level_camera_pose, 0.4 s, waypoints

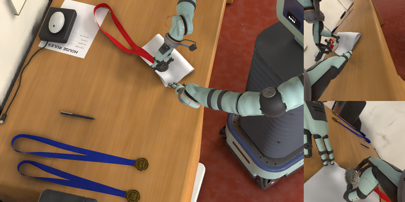R -47 1459 982, -2 100 -2, -86 -3 -52, 27, tips 13 13 91, 13 68 92, 5 38 53. L 23 1503 842, -5 99 -10, 44 -7 -90, 25, tips 47 -87 63, 23 -121 81, 4 -129 86. Camera 2253, -5 87 49, 100 6 0
R488865496498600498414497448027t500500500i500500500m500500500 L506876460495599490544493410025t500500500i500500500m500500500

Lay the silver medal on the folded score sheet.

R494864489501600500414501448013t500510497i502487496m500500501 L506876460495599490544493410024m500502502
